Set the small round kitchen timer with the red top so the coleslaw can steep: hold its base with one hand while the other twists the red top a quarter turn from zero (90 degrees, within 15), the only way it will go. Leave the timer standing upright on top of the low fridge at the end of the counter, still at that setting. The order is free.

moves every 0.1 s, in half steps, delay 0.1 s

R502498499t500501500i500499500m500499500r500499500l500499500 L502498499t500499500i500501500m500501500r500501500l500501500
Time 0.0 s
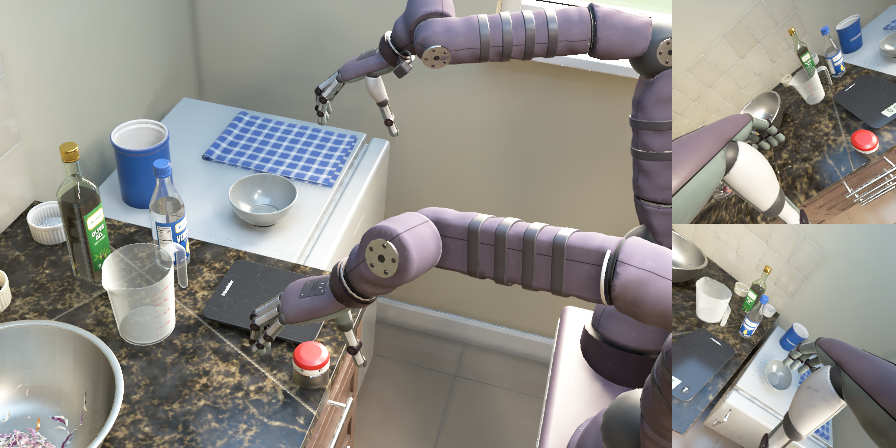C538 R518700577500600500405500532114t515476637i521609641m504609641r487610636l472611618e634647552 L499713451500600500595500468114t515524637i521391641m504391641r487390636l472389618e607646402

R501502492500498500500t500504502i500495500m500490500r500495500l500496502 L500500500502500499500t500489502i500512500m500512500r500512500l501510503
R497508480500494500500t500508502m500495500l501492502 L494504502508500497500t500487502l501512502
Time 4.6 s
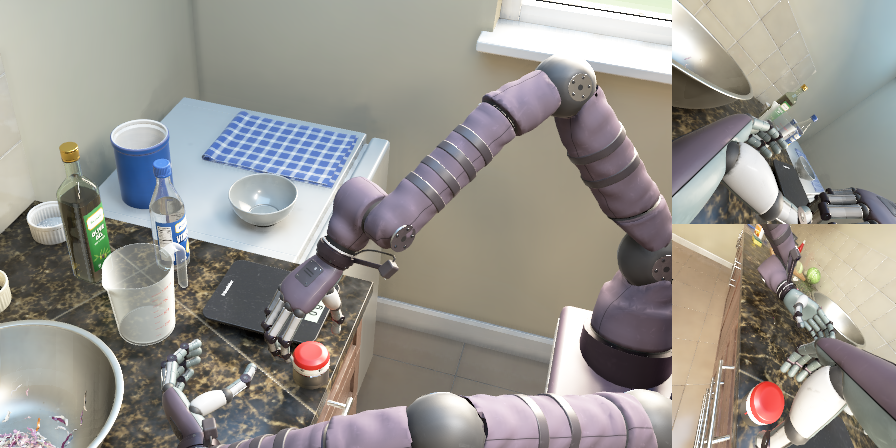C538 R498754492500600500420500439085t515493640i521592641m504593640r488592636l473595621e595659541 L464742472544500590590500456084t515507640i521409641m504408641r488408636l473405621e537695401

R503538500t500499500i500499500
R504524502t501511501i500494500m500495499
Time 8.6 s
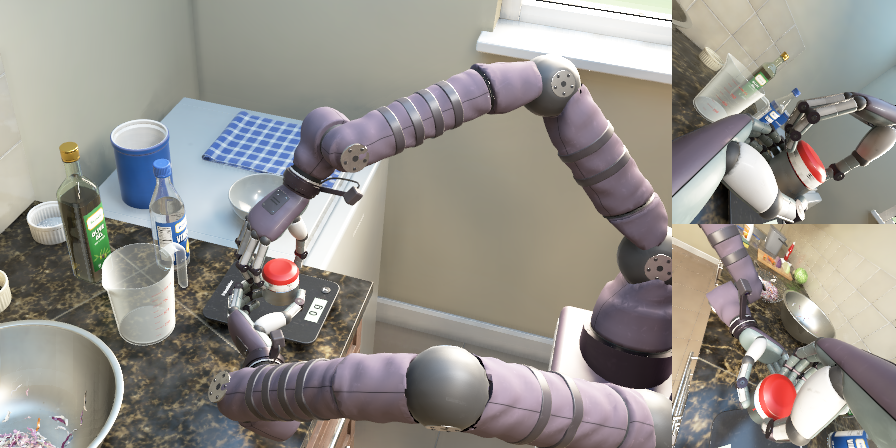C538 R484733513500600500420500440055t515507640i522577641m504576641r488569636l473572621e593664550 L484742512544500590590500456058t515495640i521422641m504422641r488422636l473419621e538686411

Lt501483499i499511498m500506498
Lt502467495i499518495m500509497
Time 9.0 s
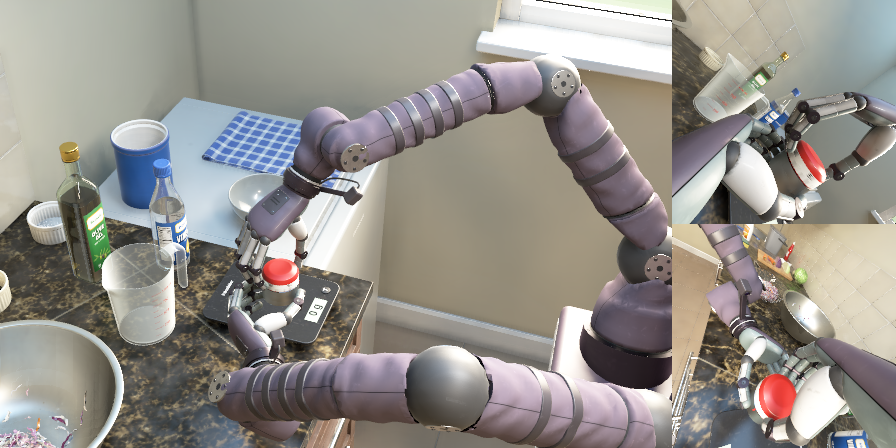C538 R484733513500600500420500440055t515507640i521577641m504576641r488569636l473572621e593664550 L484742512545500590590500455056t515494640i521424640m504423640r488427636l473425621e538686411

R504496499500536500500 Li499524494r500505500l500504500
R504496499500558500500
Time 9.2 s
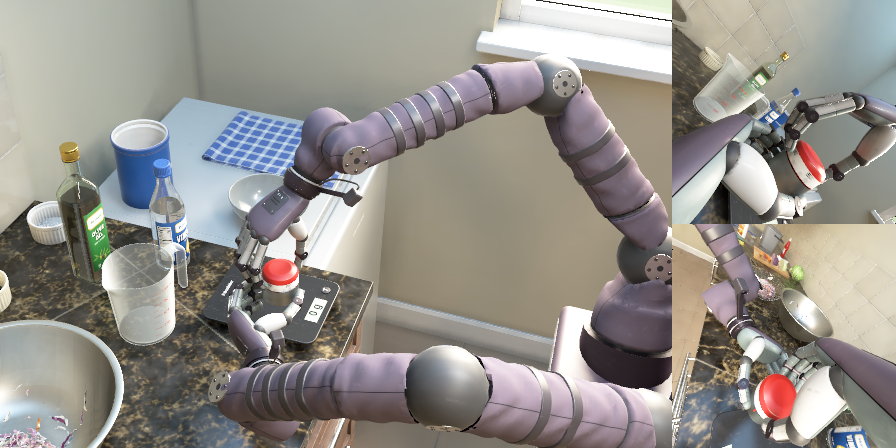C538 R484733513500600500417500444055t515507640i522577641m504576641r488569636l473572621e593663549 L484742512545500590590500455055t515493640i521423640m504423641r488429636l473426621e538686411

R504498499500576500500
R504498499500592500500 Lt502466493i500523494
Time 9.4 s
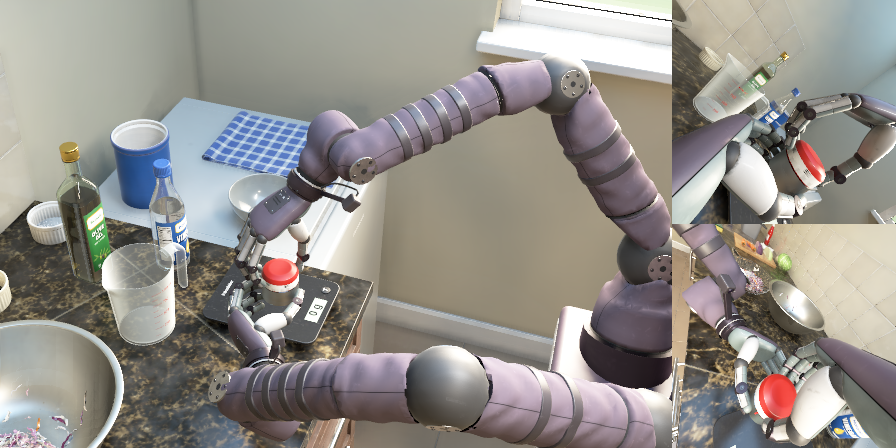C538 R484733513500600500409500458055t515507640i522577641m504576641r488569636l473572621e595660546 L484742512545500590590500455055t515493640i520423641m504422641r488432636l473428621e538686411

R504498499501602502500 Lt502470495i500521495m501513497
R503496500501610502500 Lt502472495
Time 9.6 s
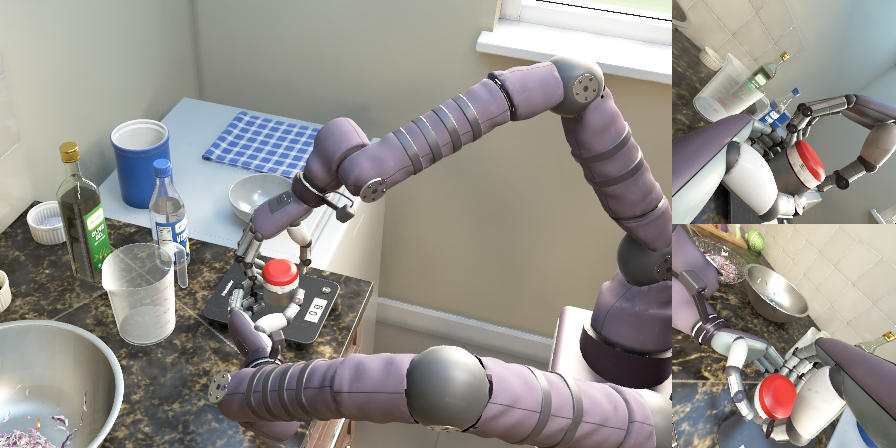C538 R484733513501600500401501483055t515507640i522577641m504576641r488569636l473572621e598657539 L484742512545500590590500455055t515493640i521423641m504422641r488432636l473429621e538686411

R503496500501612502500e499492381 Lt502473496i499519496
R503496500503612500500 Lt501474496m500512497
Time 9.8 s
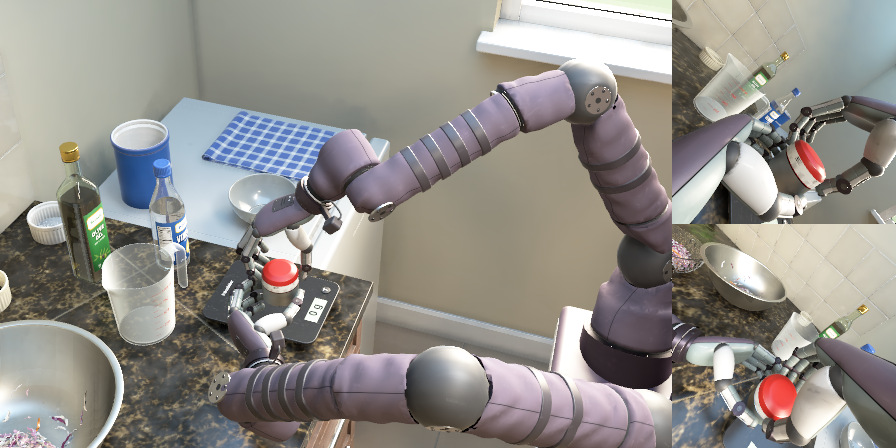C538 R484733513501600499401501514055t515507640i522577641m504576641r488569636l473572621e599654529 L484742512545500590590500455055t515493640i521423641m504423641r488432636l473429621e538686411

R503496500504606502500 Lt501475496i499518496
R503496500504594502500 Lt501476496i499517496m500511497
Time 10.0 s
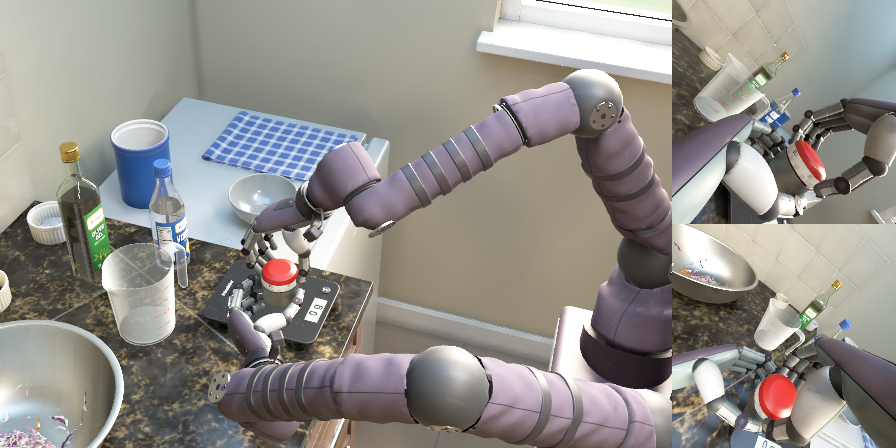C538 R484733513501600499410501544055t515507640i522577641m504576641r488569636l473572621e599654520 L484742512545500590590500455055t516493640i521423641m504423641r488432636l473429621e538686411

R503496500503576500500
R501498502502556499500 Lt500477497
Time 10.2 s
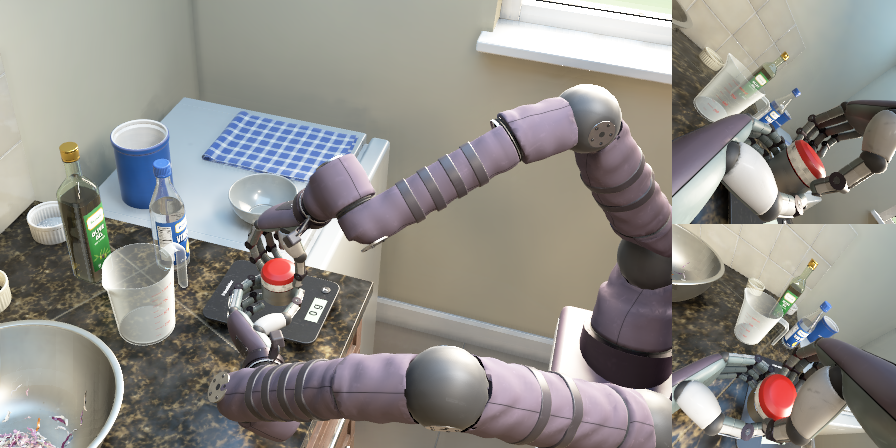C538 R484733513500600500425500566055t515507640i522577641m504576641r488569636l473572621e597656512 L484742512545500590590500455055t516493640i521423641m504423641r488432636l473429621e538686412

R501498502502536499500
hold
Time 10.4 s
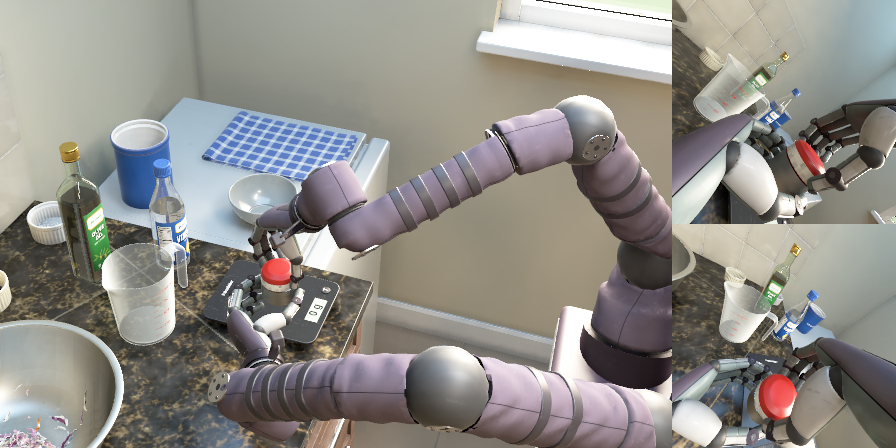C538 R484733513500600500436500577055t515507640i522577641m504576641r488569636l473572621e594658508 L484742512544500590590500456056t516493640i520423641m504423641r488432636l473429621e538686412

R504496502501508502500 L504498502
hold
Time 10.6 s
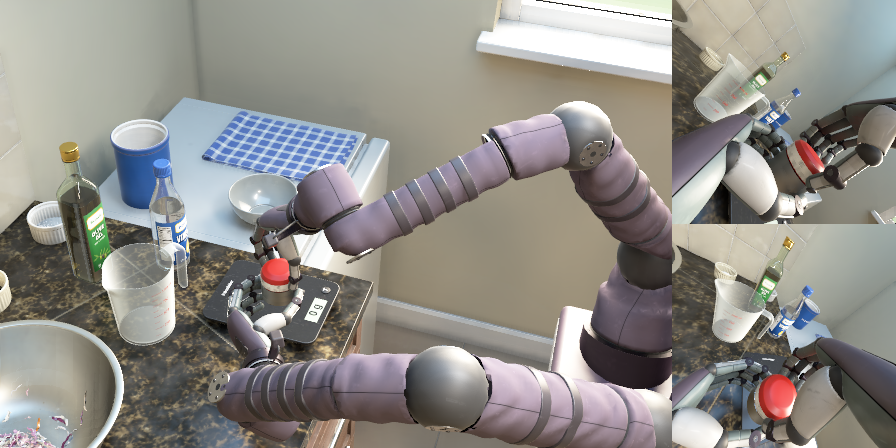C538 R484733513500600500440500580055t515507640i522577641m504576641r488569636l473572621e593659506 L484742512544500590590500456056t516493640i520423641m504423641r488432636l473429621e538686412

R504498502500502500500
hold
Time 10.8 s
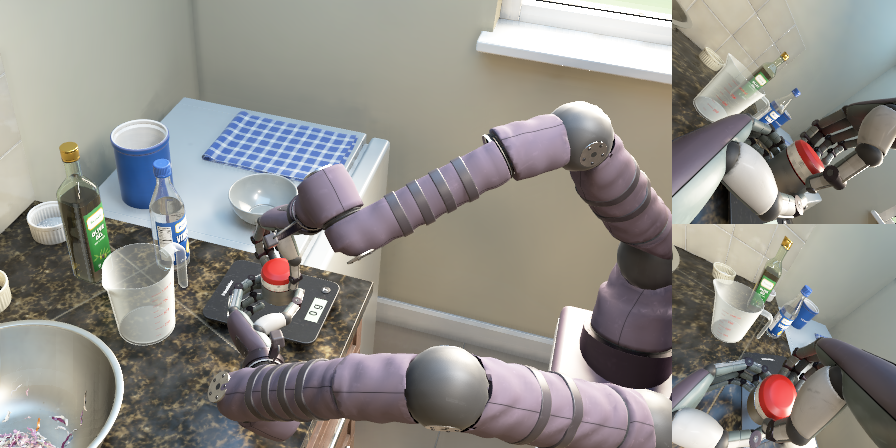C538 R484733513500600500441500580055t515507640i522577641m504576641r488569636l473572621e593659506 L484742512545500590590500455056t516493640i520423641m504423641r488432636l473429621e538686412

hold
L504498502t499482498i500513498m500508498
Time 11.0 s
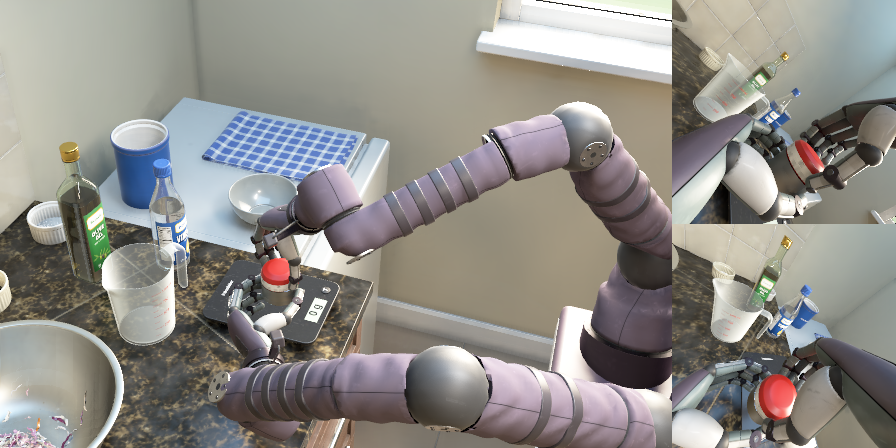C538 R484733513500600500441500581055t515507640i522577641m504576641r488569636l473572621e593660506 L484742512545500590590500455056t516493640i520423641m504423641r488432636l473429621e538686412

R504496505 L505498504t500493499i500505499m500503499
Lt500501500i500499500m500499500r500499500l500499500
R504496505 L505498506t500503500i500497500m500497500r500497500l500497500
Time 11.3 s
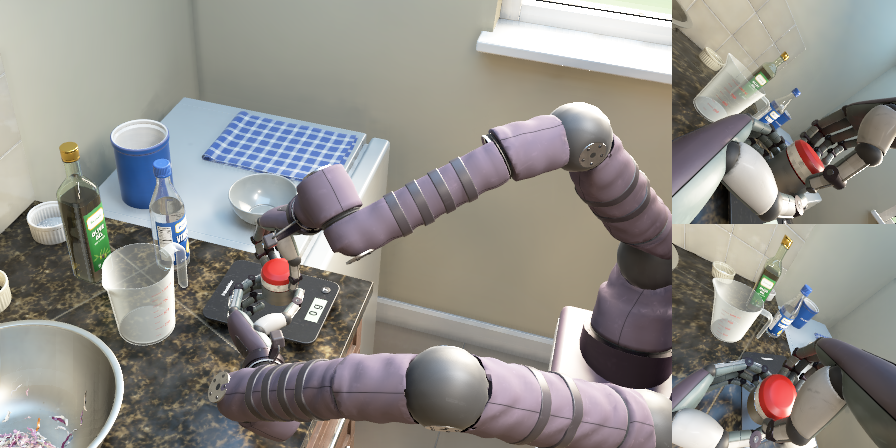C538 R484733513500600500441500581055t515507640i522577641m504576641r488569636l473572621e593660506 L484742512544500590590500456056t516494640i521422641m504422641r488432636l473429621e538686412

R505498504 Lt500505500i500496500m500496500r500494500l500494500
R506498508 Lt499516499i500486500m500486500r500478500l500480500
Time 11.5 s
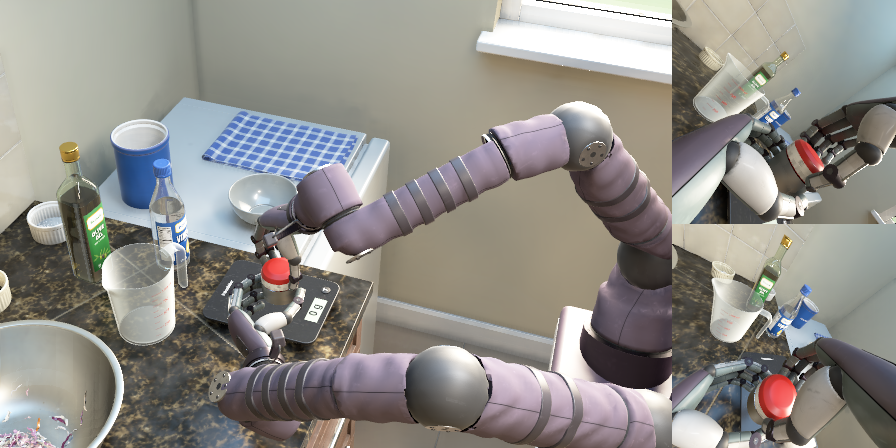C538 R485733513500600500441500581055t515507640i522577641m504576641r488569636l473572621e593660506 L484742512544500590590500456060t516495640i521420641m504420641r488431636l473427621e538686412

R513500518 L505498504t499516499i500485499m500486499r500479500l500481500
R518502534 L504498502t499509499i500491499r500484500
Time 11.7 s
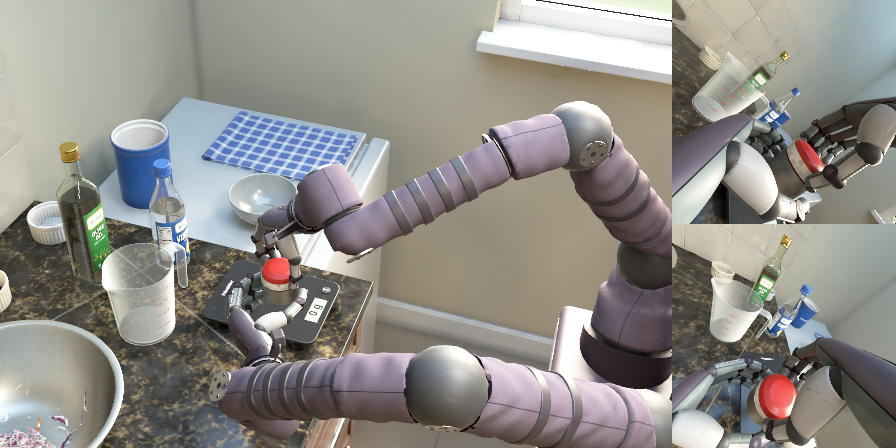C538 R485733513500600500441500581055t515507640i522577641m504576641r488569636l473572621e593659506 L484742513544500590590500456072t516502640i521415641m503415641r487422636l473419621e538686412

R524512562 Lr500493500l500493499
R522524591
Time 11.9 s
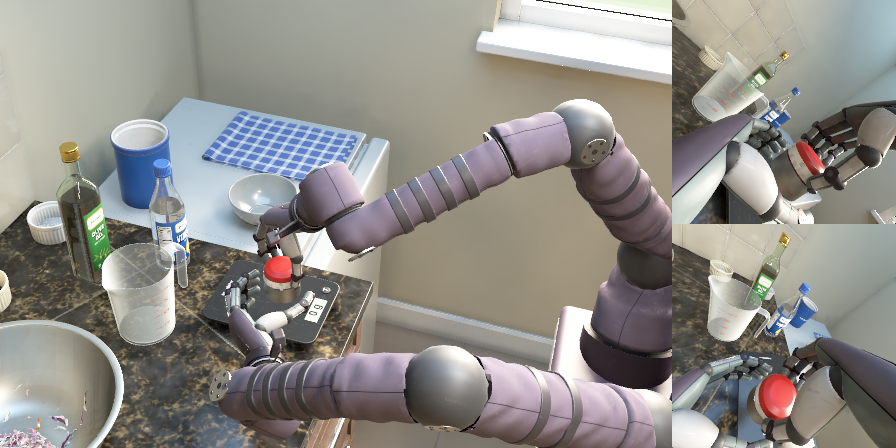C538 R486734515500600500441500581055t515507640i522577641m504576641r488569636l473572621e594659507 L484742513544500590590500456091t515511639i521406640m503406640r487408636l473407621e538686412

R510544612500498500500
R495556621500496500500
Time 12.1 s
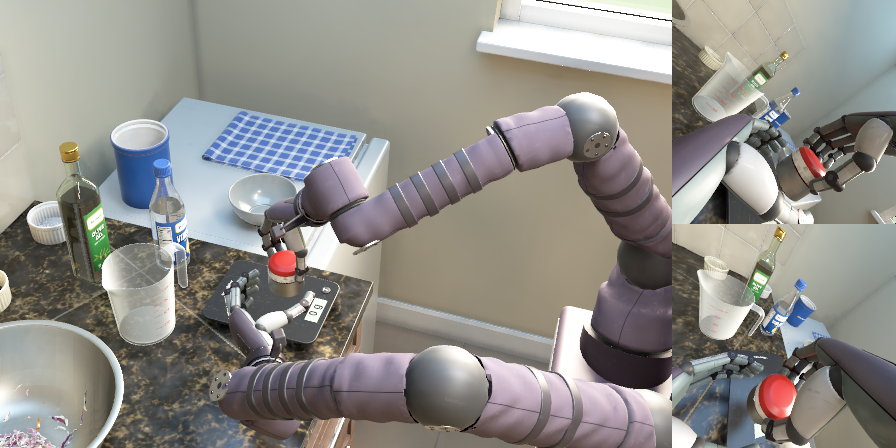C538 R487735522500600500441500581055t515507640i522577641m504576641r488569636l473572621e595657510 L484742513544500590590500456091t515511639i521406640m503405640r487405636l473403620e538686412

R485560628500494500500
R482554630
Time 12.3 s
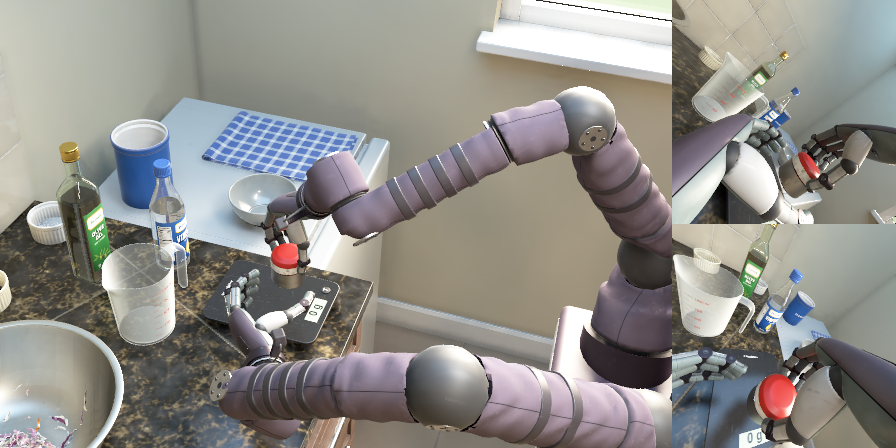C538 R487740531501600500440500580055t515507640i522577641m504576641r488569636l473572621e595657513 L484742513544500590590500456091t515511639i521406640m503405640r487405636l473403620e538686412

R485542638498494501500
R487530641
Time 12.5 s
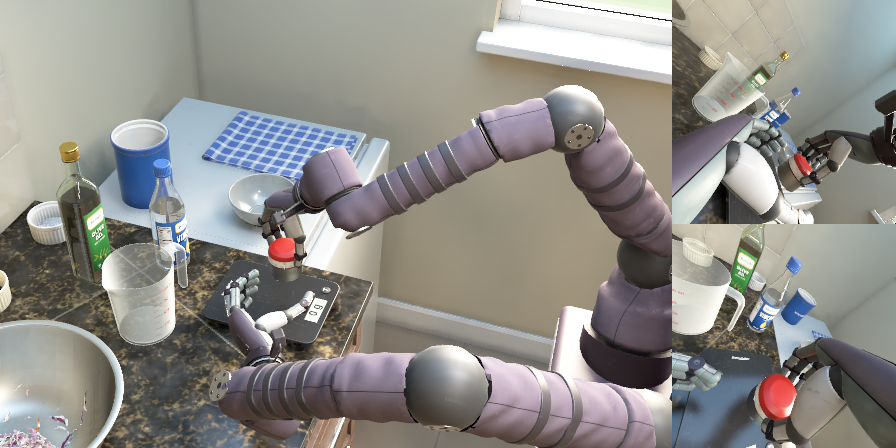C538 R485745542501600500439500579055t515507640i522577641m504576641r488569636l473572621e592659517 L484742513544500590590500456091t515511639i521406640m503405640r487405636l473403620e538686412

R488518646500494503500
R490508644501494502500t502519497i498486497m501493498
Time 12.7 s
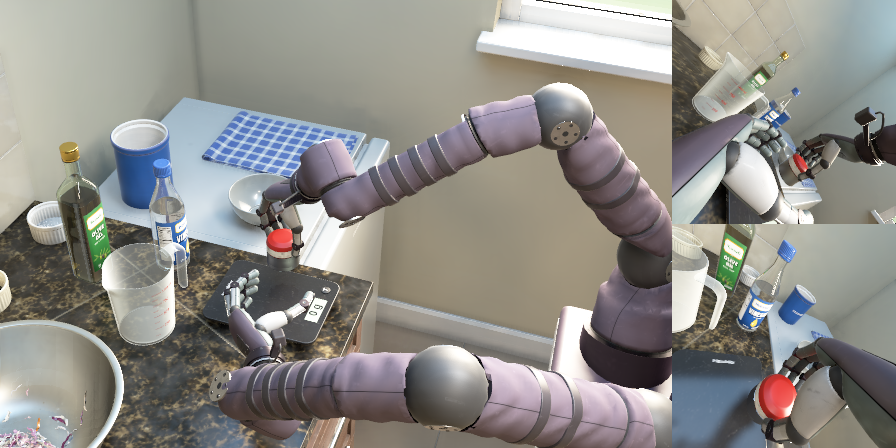C538 R484748553501600500438501578055t515507640i522577641m504576641r488569636l473572621e589661522 L484742513544500590590500456091t515511639i521406640m503405640r487405636l473403620e538686412

R494502646501494502500
R498498646
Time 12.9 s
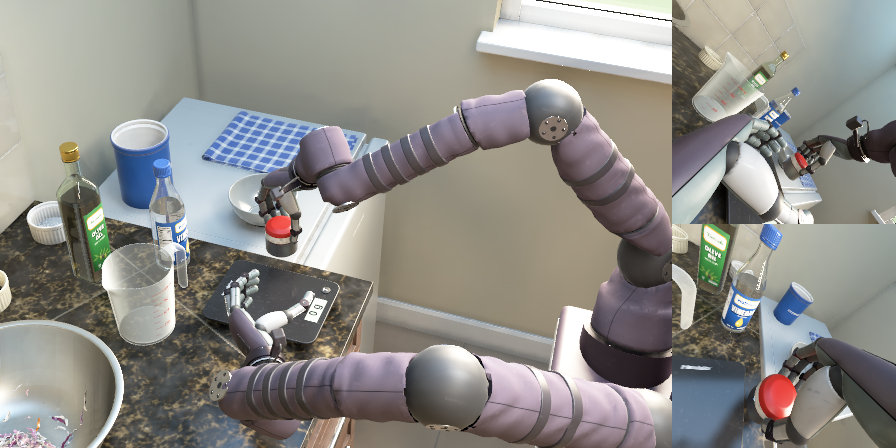C538 R483749565501600500436501577055t515507640i521577641m504576641r488569636l473572621e587662527 L484742513544500590590500456091t515511639i521406640m503405640r487405636l473403620e538686412

R507498647501496502500t500520497i499485497
R513496645501494502500t500521497i499484497m501492498
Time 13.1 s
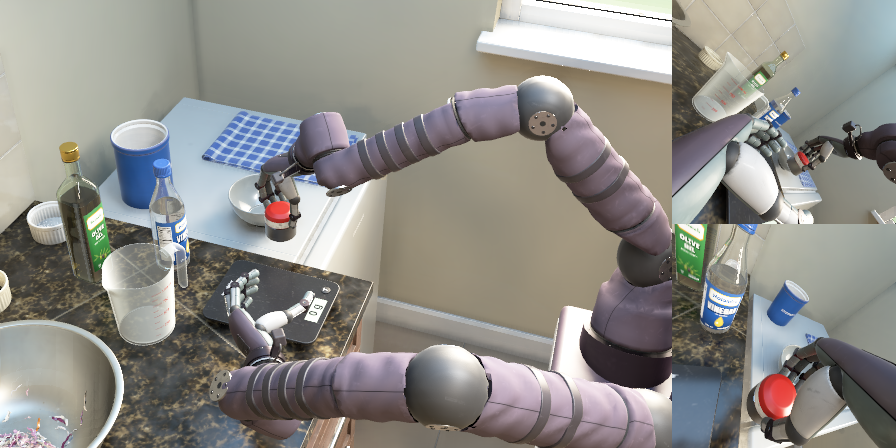C538 R482750577501600500435500576055t516507640i521577641m504576641r488569636l473572621e586664534 L484742513544500590590500456091t515511639i521406640m503405640r487405636l473403620e538686412

R523496645
R529496643498494501500
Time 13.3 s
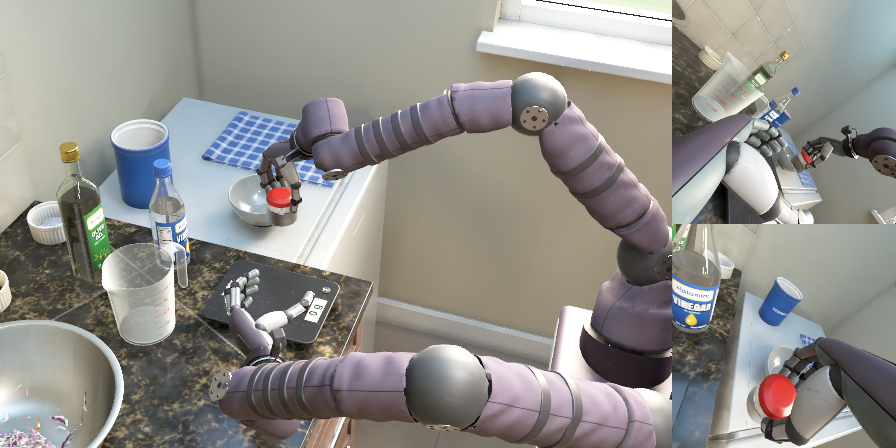C538 R483750589501600500434500575055t516507640i521577641m504576641r488569636l473572621e585666540 L484742513544500590590500456091t515511639i521406640m503405640r487405636l473403620e538686412

R539498640498494501500
R545498638
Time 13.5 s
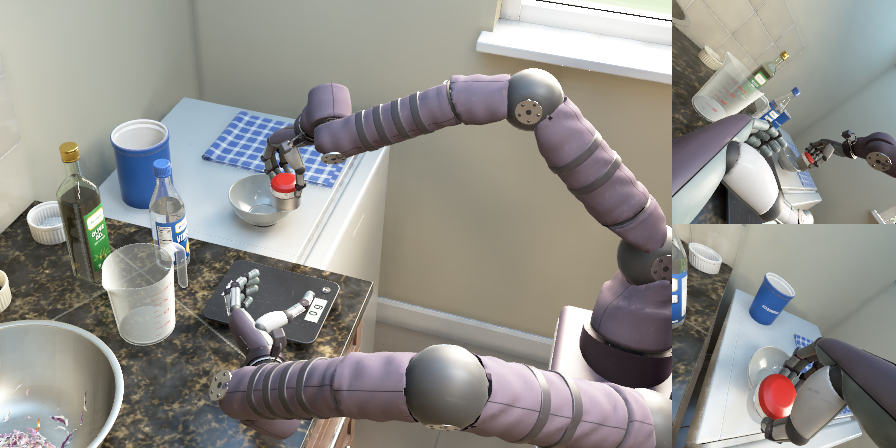C538 R485750601501600500433500574055t516507640i521577641m504576641r488569636l473572621e586668546 L484742513544500590590500456091t515511639i521406640m503405640r487405636l473403620e538686412

R551506636501496502500
R551518629501496502500e518532579
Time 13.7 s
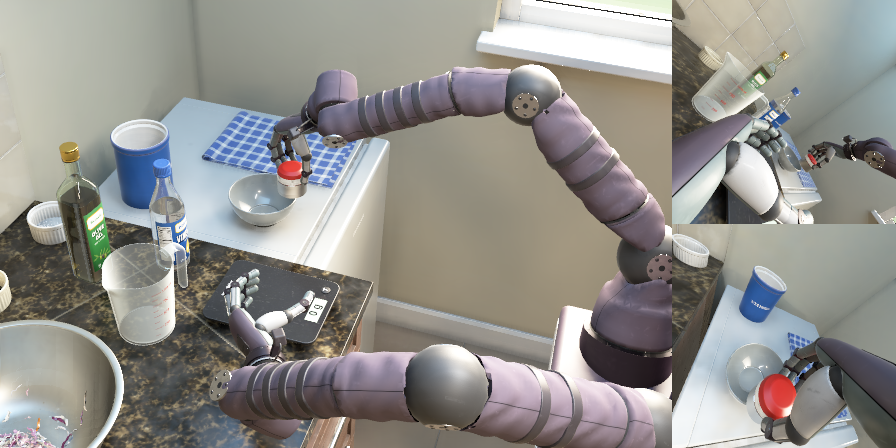C538 R488750613501600500432501573055t516507640i521577641m504576641r488569636l473572621e587670553 L484742513544500590590500456091t515511639i521406640m503405640r487405636l473403620e538686412

R546548610
R537572587
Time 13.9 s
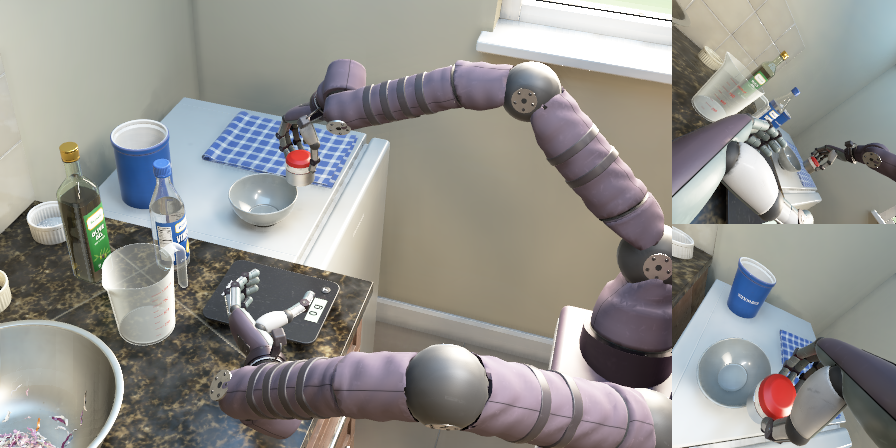C538 R492751624500600500431500572055t516507640i521577641m504576641r488569636l473572621e589672559 L485742513544500590590500456091t515511639i521406640m503405640r487405636l473403620e538686412

R526582555t499521497
R514576529
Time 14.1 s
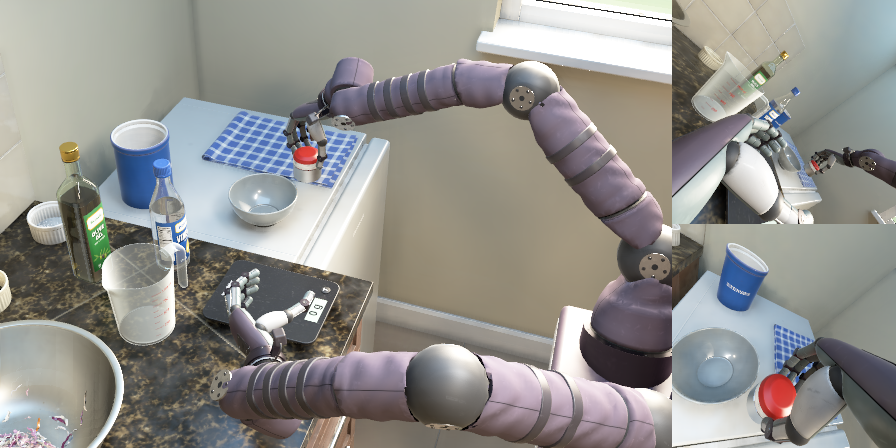C538 R495756632500600500430500572055t516507640i521577641m504576641r488569636l473572621e589675565 L485742513544500590590500456091t515511639i521406640m503405640r487405636l473403620e538686412

R508554511
R504532502
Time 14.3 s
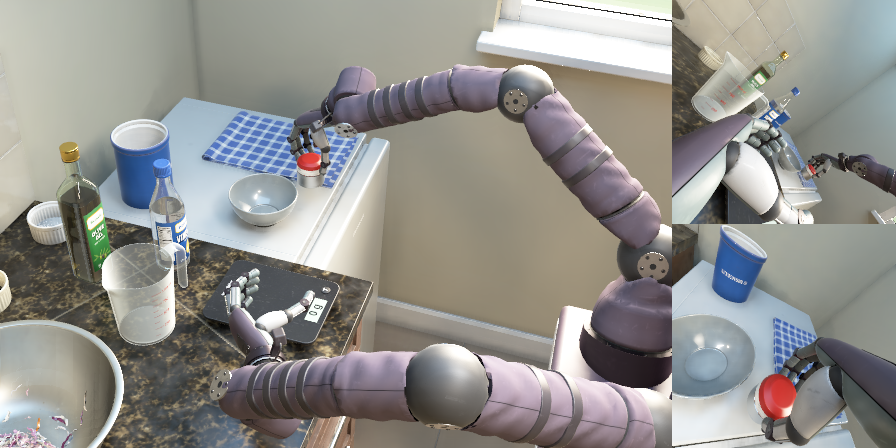C538 R497763636500600500430500572055t515507640i521577641m504576641r488569636l473572621e588678567 L484742513544500590590500456091t515511639i521406640m503405640r487405636l473403620e538686412

hold
hold
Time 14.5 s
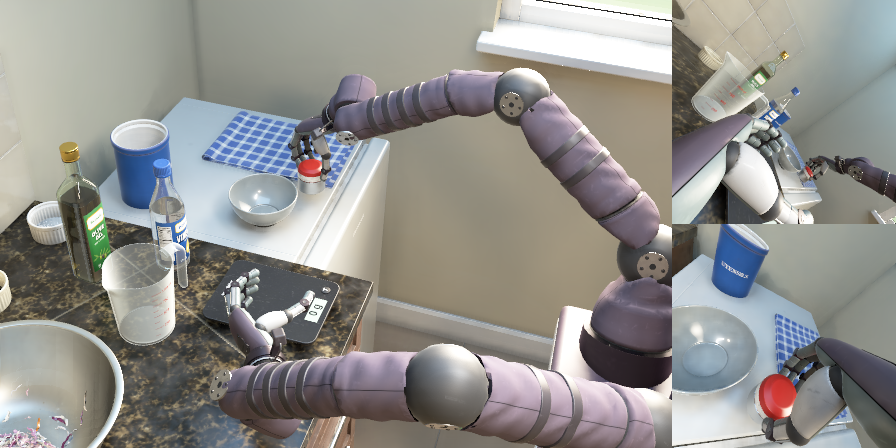C538 R497767636500600500430500572055t515507640i521577641m504576641r488569636l473572621e587679567 L484742513544500590590500456091t515511639i521406640m503405640r487405636l473403620e538686412

hold
hold
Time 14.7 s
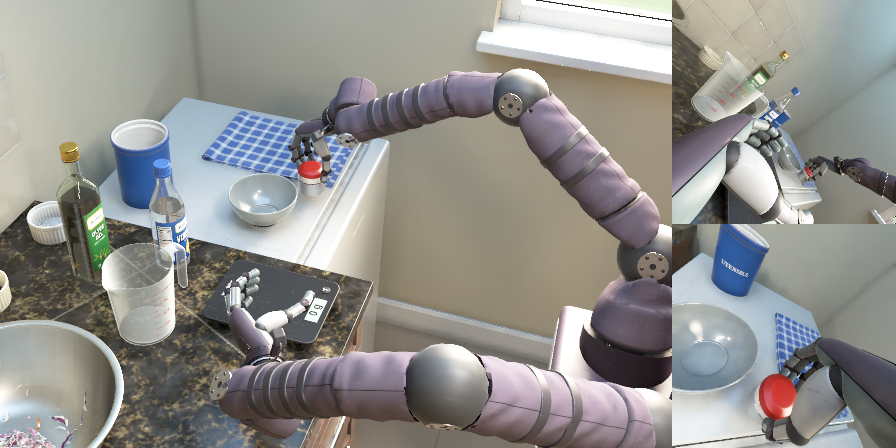C538 R497768636500600500430500572055t515507640i521577641m504576641r488569636l473572621e587679567 L485742513544500590590500456091t515511639i521406640m503405640r487405636l473403620e538686412

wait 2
R502496496 L502498496
R501496494
hold
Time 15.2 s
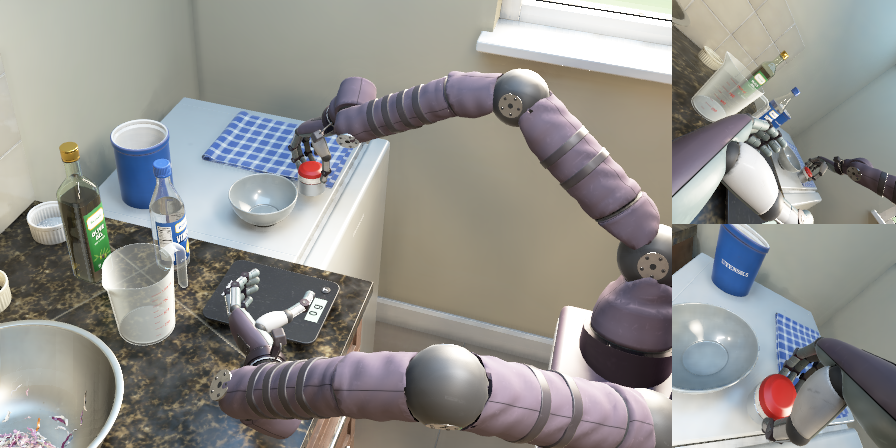C538 R497768636500600500430500572055t515507640i521577641m504576641r488569636l473572621e587679567 L485742513544500590590500456091t515511639i521406640m503405640r487405636l473403620e538686412

hold
hold
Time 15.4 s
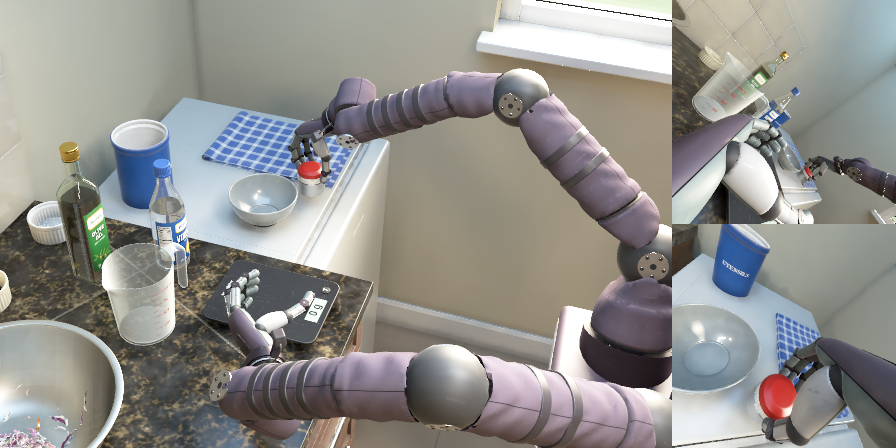C538 R497768635500600500430500572055t515507640i521577641m504576641r488569636l473572621e587679567 L485742513544500590590500456091t515511639i521406640m503405640r487405636l473403620e538686412

L502498499
hold
R503502500
R503512500
R501522502
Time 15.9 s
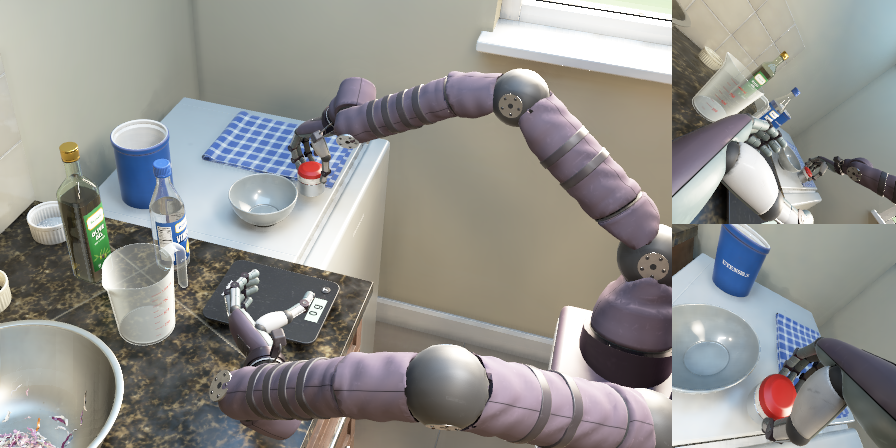C538 R497768636500600500430500572055t515507640i521577641m504576641r488569636l473572621e587679566 L484742513544500590590500456091t515511639i521406640m503405640r487405636l473403620e538686412

R500526500
R500526500
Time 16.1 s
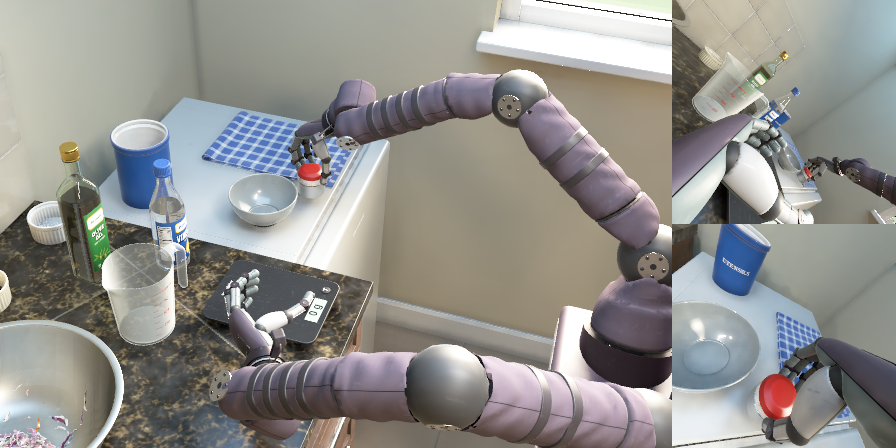C538 R497770636500600500430500572055t515507640i521577641m504576641r488569636l473572621e586680567 L484742513544500590590500456091t515511639i521406640m503405640r487405636l473403620e538686412

R502520499
R503516500
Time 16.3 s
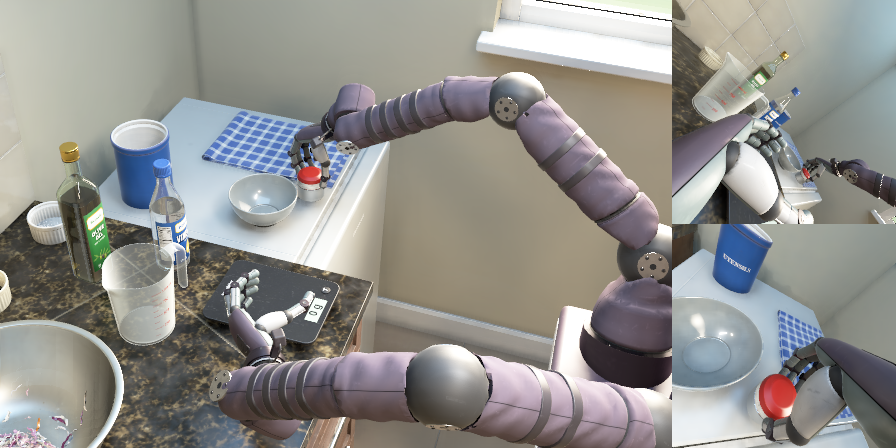C538 R496772636500600500430500572055t515507640i521577641m504576641r488569636l473572621e585681567 L484742513544500590590500456091t515511639i521406640m503405640r487405636l473403620e538686412

R502510499
R502508499
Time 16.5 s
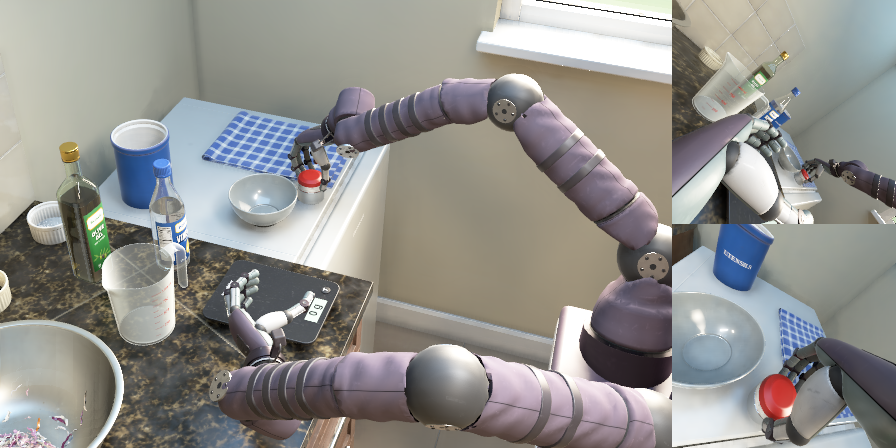C538 R497774636500600500430500572055t515507640i521577641m504576641r488569636l473572621e585682567 L484742513544500590590500456091t515511639i521406640m503405640r487405636l473403620e538686412

hold
hold
